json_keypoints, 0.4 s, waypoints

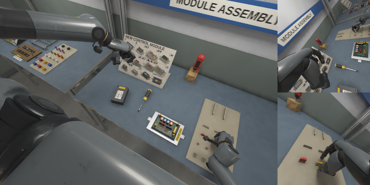R 486 -277 899, 13 1 -99, 92 -37 12, 7, tips 17 30 124, 25 63 125, 6 44 75, -13 40 67. L 488 329 1224, 0 0 -100, -76 65 0, 16, tips 18 -24 108, 26 -69 109, 6 -44 75, -13 -40 67. Base. Head 29 56. Camera 113 35 1650, 49 27 -83, 48 -88 0
{"right": {"points": [470.3, -277.2, 1017.7, 473.3, -271.7, 897.2, 497.8, -281.5, 900.3], "thumb": [17.0, 30.1, 123.7], "index": [24.9, 62.5, 124.7], "middle": [5.6, 43.9, 75.0], "ring": [-13.1, 40.4, 66.8]}, "left": {"points": [488.2, 329.2, 1344.4, 473.9, 340.6, 1224.4, 501.6, 317.1, 1224.4], "thumb": [17.7, -23.7, 107.7], "index": [26.0, -69.2, 109.2], "middle": [5.6, -43.9, 74.7], "ring": [-13.1, -40.3, 66.9]}, "base": [0.0, 0.0, 0.000], "head": [0.505, 0.973]}

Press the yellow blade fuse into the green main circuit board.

{"right": {"points": [469.0, -277.5, 1009.3, 472.8, -271.6, 888.8, 497.3, -281.6, 892.0], "thumb": [17.0, 30.2, 123.4], "index": [24.8, 62.7, 124.7], "middle": [5.6, 44.0, 75.3], "ring": [-13.1, 40.4, 67.0]}, "left": {"points": [488.1, 329.2, 1344.4, 473.7, 340.6, 1224.4, 501.6, 317.0, 1224.4], "thumb": [17.8, -23.3, 107.7], "index": [25.6, -68.6, 109.6], "middle": [5.6, -43.9, 74.8], "ring": [-13.1, -40.2, 67.0]}, "head": [0.503, 0.972]}
